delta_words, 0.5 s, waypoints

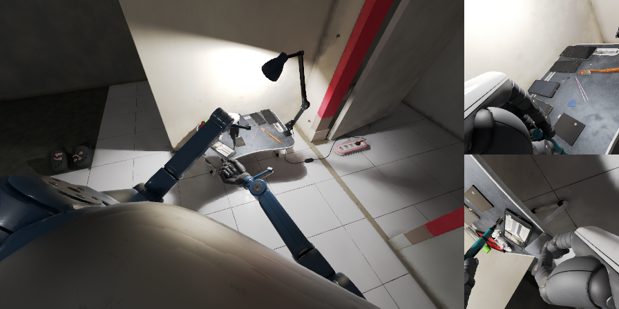R -44 752 625, -62 -38 69, -25 93 28, 0, tips 46 111 135, 41 156 173, 7 57 91, -14 54 83, -31 53 78. L 12 731 754, 6 99 10, -15 11 -98, 1, tips 21 -57 176, 34 -79 178, 8 -81 178, -14 -61 79, -32 -60 72. Camera 1115, 0 76 65, 100 0 0

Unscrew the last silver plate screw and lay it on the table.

R left 1 tipaway 0t500501500i500500500m500500500r500500500l500500500 L left 1 up 4 tipaway 0 close 1t503488495i498509497m500505498r500500500l501500500
